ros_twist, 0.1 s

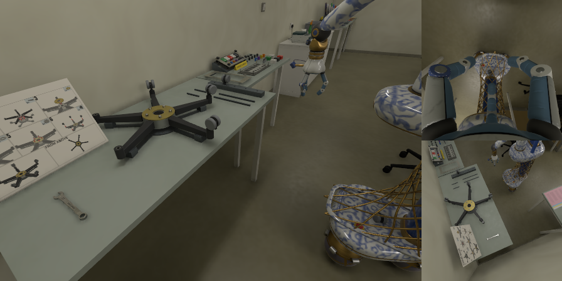R 486 67 916, -4 -1 -100, -39 -92 2, 66, tips 0 -41 147, 35 20 147, -35 21 147. Base. Camera 303 1103 1296, 50 -66 -56, -81 -58 -3

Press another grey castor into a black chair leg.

twist: {linear: {x: -0.030, y: 0.027, z: -0.158}, angular: {x: 0.03, y: 0.24, z: 0.07}}
gripper: {position: 0.065}
thumb: {thumb_x: 0.000, thumb_y: 0.000, thumb_z: 0.000}
index: {index_x: 0.000, index_y: 0.000, index_z: 0.000}
middle: {middle_x: 0.000, middle_y: 0.000, middle_z: 0.000}
cmd_vel: {linear: {x: 0.000, y: 0.000}, angular: {z: 0.00}}
